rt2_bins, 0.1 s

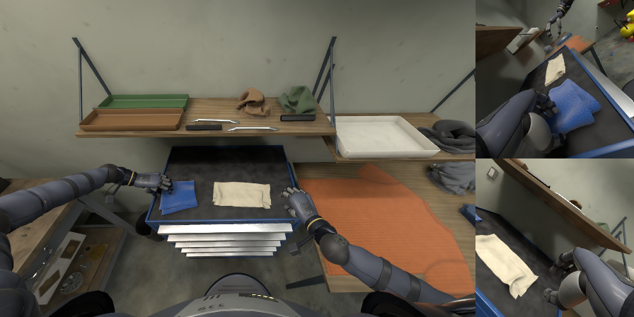R 409 -183 1080, 54 17 -83, 79 24 56, 32, tips 15 24 124, 21 70 126, 4 70 126, -13 70 122, -28 73 109. L 488 338 1000, 4 -22 -98, -17 96 -22, 37, tips 15 -21 124, 21 -73 125, 4 -73 125, -13 -73 121, -28 -75 109. Base. Head 0 49. Camera 129 0 1649, 66 0 -75, 0 -100 0

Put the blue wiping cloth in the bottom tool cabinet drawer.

0 128 128 128 128 128 128 172 128 128 128 128 128 128 128 128 128 128 128 128 128 128 128 128 128 124 128 128 128 157 128 128 128 128 128 128 128 128 128 128 128 128 128 128 128 128 128 128 128 128
